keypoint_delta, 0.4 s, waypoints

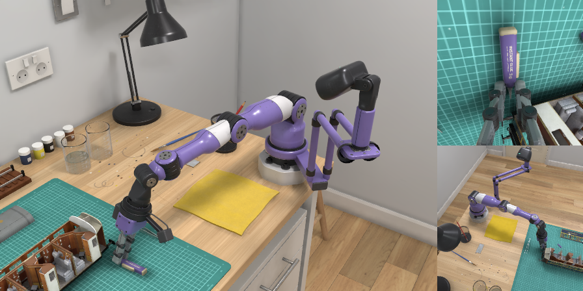R -217 785 806, -32 94 -15, -47 -30 -83, 11. Camera 807, 0 52 85, 100 0 0

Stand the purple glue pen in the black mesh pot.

R512455520495499503498502512
